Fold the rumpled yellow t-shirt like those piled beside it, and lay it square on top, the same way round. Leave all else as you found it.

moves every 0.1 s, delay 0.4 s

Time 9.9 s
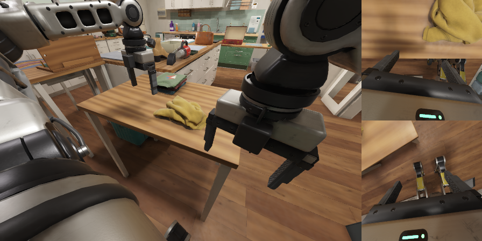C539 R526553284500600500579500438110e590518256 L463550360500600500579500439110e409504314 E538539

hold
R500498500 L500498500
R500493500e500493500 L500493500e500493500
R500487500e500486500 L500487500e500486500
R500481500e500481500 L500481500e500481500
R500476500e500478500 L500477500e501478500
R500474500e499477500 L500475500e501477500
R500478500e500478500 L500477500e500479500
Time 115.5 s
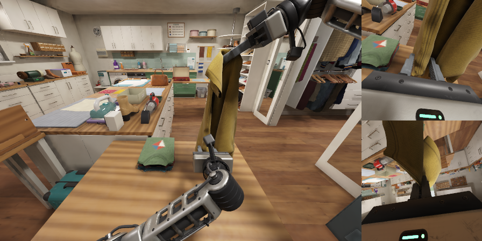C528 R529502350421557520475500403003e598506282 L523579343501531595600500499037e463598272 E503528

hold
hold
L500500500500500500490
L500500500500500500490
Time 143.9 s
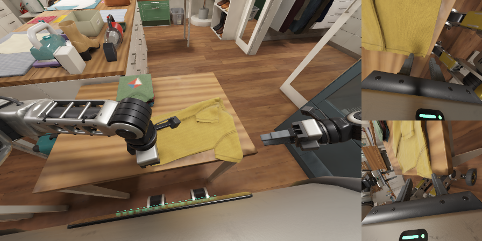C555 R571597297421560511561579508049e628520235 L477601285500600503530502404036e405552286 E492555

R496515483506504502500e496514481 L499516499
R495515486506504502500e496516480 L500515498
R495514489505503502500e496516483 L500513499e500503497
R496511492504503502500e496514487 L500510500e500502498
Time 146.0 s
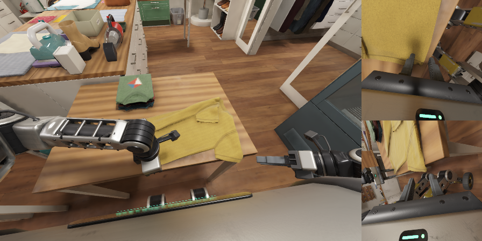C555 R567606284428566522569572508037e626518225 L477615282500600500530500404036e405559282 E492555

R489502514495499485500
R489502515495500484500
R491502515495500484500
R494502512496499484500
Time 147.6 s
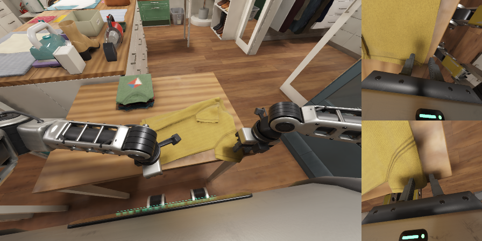C555 R558615296491600500600509502037e625539265 L477616282498600506528506404036e406560282 E492555

R498500500 L499501502
R496500500500500500494 L499501504500500500494
R496500500 L498501505
R496500501500500500492 L499501504500500500493
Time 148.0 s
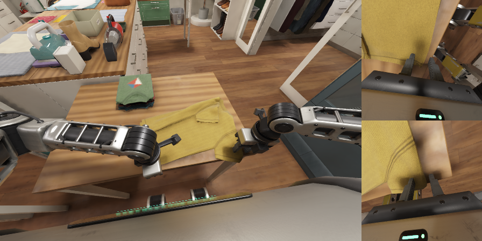C555 R558616296491600500600509502033e625540265 L477616282499600507528507404036e406560282 E492555

R496500501 L499501504
R497500500500500500494 L499501503500500500494
R498500500 L499501503
R498500500 L500501503
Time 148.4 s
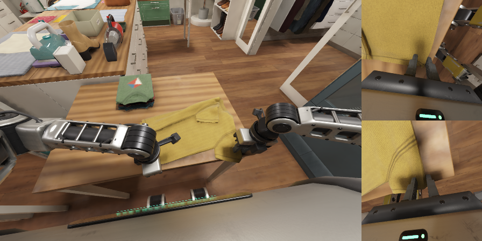C555 R557616296491600500600509502016e624541266 L476616284499600507528507404015e405559282 E492555

hold
hold
R500500500500500500497
L499501501500500500497
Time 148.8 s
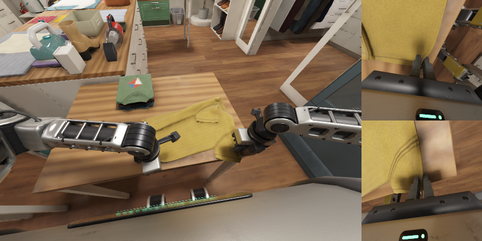C555 R556616296491600500600509502010e624542267 L476616285499600507528507404009e405559282 E492555

R499500500500500500497
hold
R499500500500500500505 L500502501500500500504
R500501500500500500504
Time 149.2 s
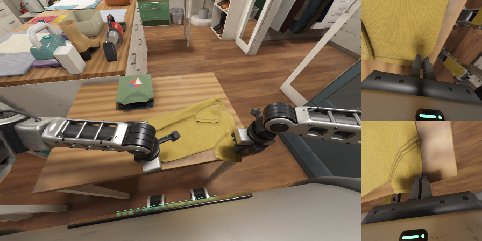C555 R555616296491600500600509502005e624542267 L476616285499600507528507404009e405559282 E492555

L500501500500500500497
R500500500499500500497
R500500500 L500502500500500500504
R500501500500500500504
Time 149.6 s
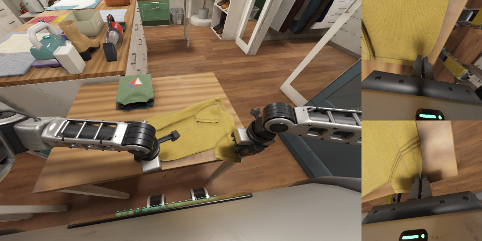C555 R555616296491600500600509502005e624543268 L476616285499600507527507404004e405559282 E492555

R500500500500500500495 L500501500499499500495
hold
L500502500500500500500
hold
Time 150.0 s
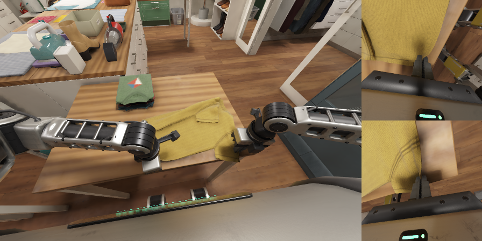C555 R555616296491600499600509502002e624543268 L476616285499600507527507404003e405559282 E492555

hold
hold
hold
hold
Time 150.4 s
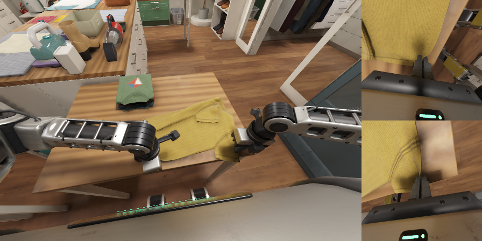C555 R555616296491600499600509501002e624543268 L476616286499600507528507404002e405559282 E492555

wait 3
R500498501500500501500 L500500500
R500494502500501504500 L499498500499500500500
R500489503499502506500 L499496501498500500500
R500486504499503508500 L499494501498499500500
R499484506498503510500 L499492501498499499500
R499482506498503512500 L500491501497499499500
R499482506498504511500 L500492502497500499500
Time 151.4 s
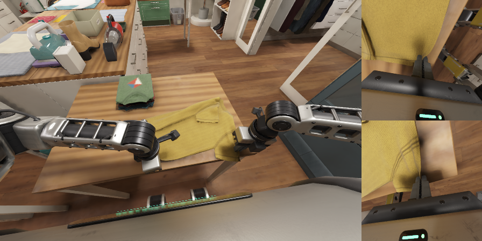C555 R555614297487599499599513500002e624541267 L476616285499600506528506404002e405558282 E492555

R499484506499503510500 L500493502498500499500
R499488504499502508500 L500495501
R499492502499502505500 L500497500499499500500
R500496501 L500499500
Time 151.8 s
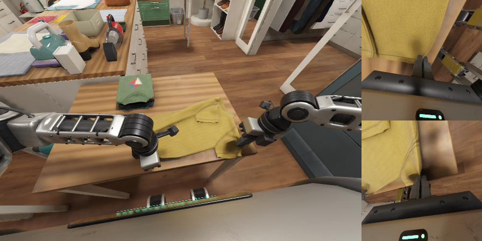C555 R555606299472596498596528495002e627534262 L476612286500600502529502404002e404557282 E492555

hold
R500500500
L500500500
hold
